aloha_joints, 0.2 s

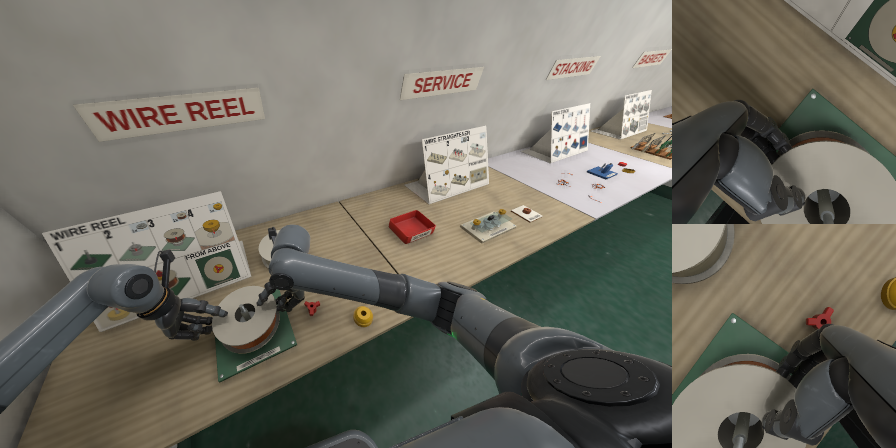R joints 37 27 -51 111 54 -95 154, 470 57 103, -10 76 -64, 8 -64 -77, 34, tips 17 19 124, 26 69 123, 6 69 123, -13 40 67. L joints 17 61 -24 103 -106 86 -65, 465 194 102, -4 -76 -65, -3 -65 76, 33, tips 16 -19 124, 26 -69 124, 6 -69 123, -13 -40 66. Torso joints 746. Base. Camera 131 -24 657, 71 -21 -67, -28 -96 0
[0.303, 1.059, -0.425, 1.794, -1.857, 1.498, -1.142, 0.34, 0.016, -0.019, 0.124, 0.026, -0.069, 0.124, 0.006, -0.069, 0.123, -0.013, -0.040, 0.066, 0.641, 0.468, -0.898, 1.936, 0.935, -1.652, 2.684, 0.35, 0.017, 0.019, 0.124, 0.026, 0.069, 0.123, 0.006, 0.069, 0.123, -0.013, 0.040, 0.067, 0.746, 0.000, 0.000, 0.000]

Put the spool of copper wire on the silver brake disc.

[0.285, 1.076, -0.411, 1.780, -1.840, 1.487, -1.175, 0.68, 0.016, -0.001, 0.124, 0.027, -0.089, 0.125, 0.006, -0.090, 0.124, -0.013, -0.040, 0.066, 0.620, 0.496, -0.882, 1.951, 0.946, -1.649, 2.658, 0.68, 0.017, 0.001, 0.124, 0.028, 0.087, 0.125, 0.006, 0.091, 0.123, -0.013, 0.040, 0.067, 0.746, 0.000, 0.000, 0.000]
